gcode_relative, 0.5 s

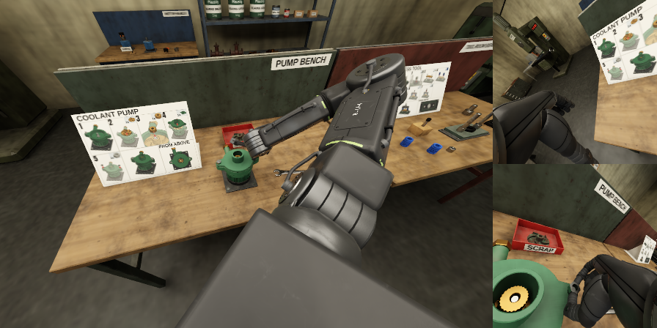R 335 -487 123, 18 -4 -98, 13 -99 7, 6, tips 13 26 90, 15 52 92, 6 38 53, -8 36 47, -18 35 42. L 559 102 305, 0 0 -100, -100 0 0, 81, tips 13 10 103, 18 -89 104, 3 -90 105, -11 -90 102, -24 -88 86. Base. Head -56 48. Camera 98 -67 598, 38 -56 -74, -83 -56 0

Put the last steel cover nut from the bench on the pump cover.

T1 G91 G1 X1.2 Y-1.1 Z0.5 A-1.2 B3.8 C33.4 S14.8
T1 M100 (thumb) -0.2 -3.8 0.9
T1 M100 (index) -1.2 7.5 0.3
T1 M100 (middle) 0.0 -0.5 4.3
T1 M100 (ring) 0.1 -2.2 3.3
T1 M100 (little) -0.3 0.0 1.0
T2 G91 G1 X-0.3 Y0.3 Z0.1
